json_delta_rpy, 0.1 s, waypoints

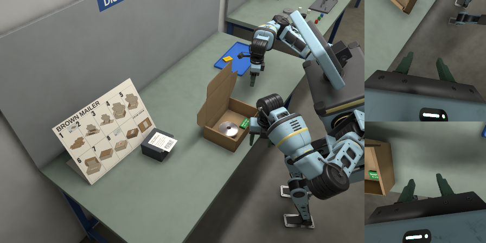R 444 -189 131, 0 1 -100, -8 -100 -1, 55. L 440 299 191, -1 0 -100, -100 2 1, 60. Base. Camera 641 1089 1102, 10 -69 -72, -99 -13 -2

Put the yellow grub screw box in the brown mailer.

{"right": {"position": {"x": 25.0, "y": -85.0, "z": -11.0}, "rotation": {"roll": -0.7, "pitch": 0.2, "yaw": 8.9}}, "left": {"position": {"x": 0.6, "y": 0.2, "z": -0.7}, "rotation": {"roll": 0.0, "pitch": 0.1, "yaw": 0.0}}, "base": {"forward": 0.0, "left": -0.2, "turn_left": 0.0}}
